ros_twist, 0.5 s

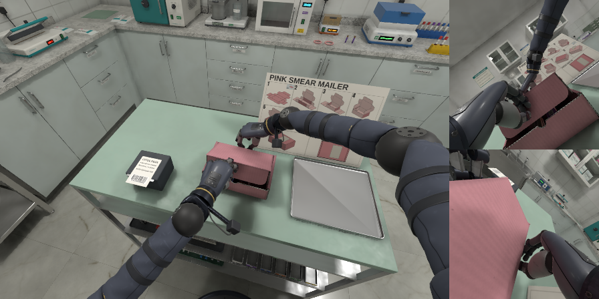R 650 -80 923, 5 13 -99, 32 94 14, 4, tips 15 37 124, 24 56 125, 6 56 125, -10 40 66, -21 39 60. L 490 -21 989, 60 -29 -74, -67 32 -67, 3, tips 15 -37 125, 24 -57 125, 6 -54 125, -10 -40 66, -22 -39 60. Base. Head 0 49. Camera 127 0 1516, 66 0 -75, 0 -100 0

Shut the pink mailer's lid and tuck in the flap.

right_twist: {linear: {x: 0.000, y: 0.000, z: 0.000}, angular: {x: 0.00, y: 0.00, z: 0.00}}
right_gripper: {position: 0.005}
right_thumb: {thumb_x: 0.000, thumb_y: 0.000, thumb_z: 0.000}
right_index: {index_x: 0.000, index_y: 0.000, index_z: 0.000}
right_middle: {middle_x: 0.000, middle_y: 0.000, middle_z: 0.000}
right_ring: {ring_x: 0.000, ring_y: 0.000, ring_z: 0.000}
right_little: {little_x: 0.000, little_y: 0.000, little_z: 0.000}
left_twist: {linear: {x: -0.010, y: 0.005, z: -0.049}, angular: {x: 0.00, y: 0.00, z: 0.00}}
left_gripper: {position: 0.008}
left_thumb: {thumb_x: 0.000, thumb_y: 0.000, thumb_z: 0.000}
left_index: {index_x: -0.001, index_y: 0.001, index_z: 0.000}
left_middle: {middle_x: 0.002, middle_y: -0.004, middle_z: 0.000}
left_ring: {ring_x: 0.000, ring_y: 0.000, ring_z: 0.000}
left_little: {little_x: 0.000, little_y: 0.000, little_z: 0.000}
cmd_vel: {linear: {x: 0.000, y: 0.000}, angular: {z: 0.000}}
head: {pan: 0.00, tilt: 0.00}
